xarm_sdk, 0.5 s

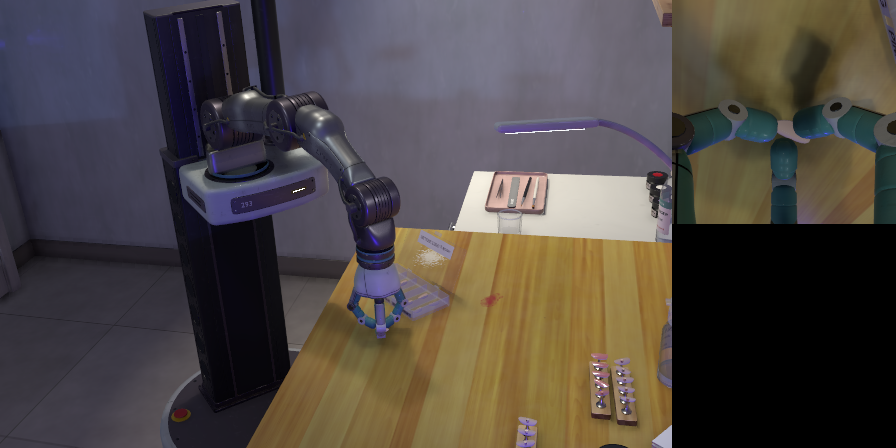R 563 24 8, -1 0 -100, 84 54 -1, 11, tips 0 -11 110, 11 6 112, -11 7 111. Camera 1490 -503 708, -81 40 -43, 48 87 -8
arm.set_servo_cartesian([562.8, 24.0, 8.4, -179.5, -0.2, 122.9])
arm.set_gripper_position(82)
arm.move_thumb(0.0, -11.4, 109.7)
arm.move_index(11.1, 6.4, 111.5)
arm.move_middle(-11.3, 6.6, 111.5)

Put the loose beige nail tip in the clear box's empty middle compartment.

arm.set_servo_cartesian([562.3, 23.4, 39.9, -179.5, -0.2, 122.9])
arm.set_gripper_position(0)
arm.move_thumb(0.0, -10.4, 109.6)
arm.move_index(6.1, 3.4, 107.5)
arm.move_middle(-5.4, 3.6, 107.8)
